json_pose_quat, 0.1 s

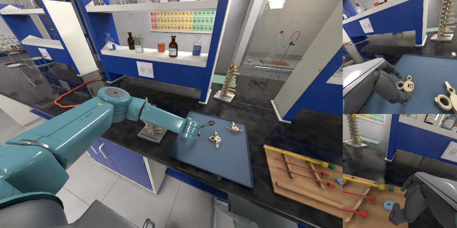R 564 -555 76, 11 42 -90, 97 -24 0, 25, tips 16 19 107, 16 74 108, 6 43 74. L 579 84 45, 36 -34 -87, -69 -72 0, 29, tips 15 -16 125, 16 -77 126, 6 -44 74. Base. Head 23 40. Camera 129 34 526, 71 30 -64, 40 -92 0
{"right": {"position": [0.564, -0.555, 0.076], "rotation": [0.136, -0.768, -0.600, -0.178], "gripper": 0.025, "thumb": [0.016, 0.019, 0.107], "index": [0.016, 0.074, 0.108], "middle": [0.006, 0.043, 0.074]}, "left": {"position": [0.579, 0.084, 0.045], "rotation": [0.096, 0.896, -0.362, 0.239], "gripper": 0.029, "thumb": [0.015, -0.016, 0.125], "index": [0.016, -0.077, 0.126], "middle": [0.006, -0.044, 0.074]}, "base": [0.000, 0.000, 0.000], "head": [0.407, 0.693]}

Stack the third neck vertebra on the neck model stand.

{"left": {"position": [0.588, 0.077, 0.034], "rotation": [0.095, 0.896, -0.362, 0.239], "index": [0.016, -0.078, 0.126]}}
